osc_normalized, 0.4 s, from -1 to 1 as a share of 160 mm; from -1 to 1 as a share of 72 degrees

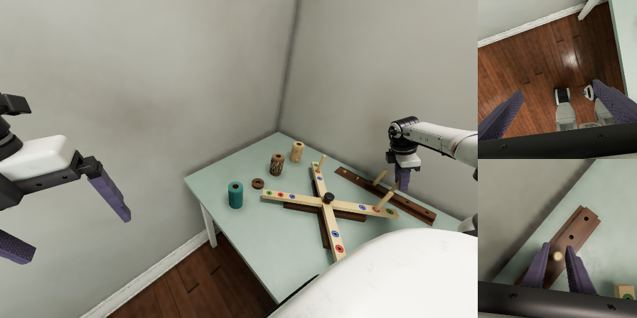R 196 -830 85, -34 -28 -90, -64 77 0, 30. L 399 131 297, 0 0 -100, 0 -100 0, 128. Base. Head -30 39. Camera 144 -43 569, 67 -39 -63, -50 -87 0

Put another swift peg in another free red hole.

[0.001, 0.001, 0.040, 0.000, 0.001, 0.006, 1.00, 0.000, 0.000, 0.000, 0.000, 0.000, 0.000, -1.00, 0.000, 0.000, 0.000, 0.000, 0.000]
